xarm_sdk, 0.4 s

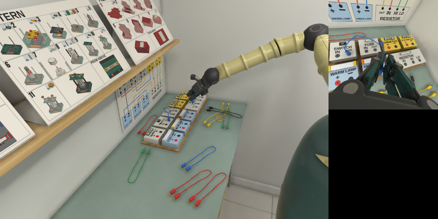R 908 -275 997, 67 -2 -74, -2 -100 0, 11. Base. Camera 14 616 1647, 69 -52 -51, -63 -77 -6
arm.set_servo_cartesian([908.0, -275.2, 996.6, 179.8, -42.2, -1.1])
arm.set_gripper_position(84)
base.move(0.0, 0.0, 0.0)

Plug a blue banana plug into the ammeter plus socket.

arm.set_servo_cartesian([974.9, -291.8, 992.9, 179.4, -64.8, -8.3])
arm.set_gripper_position(3)
base.move(0.1, 0.0, 0.0)
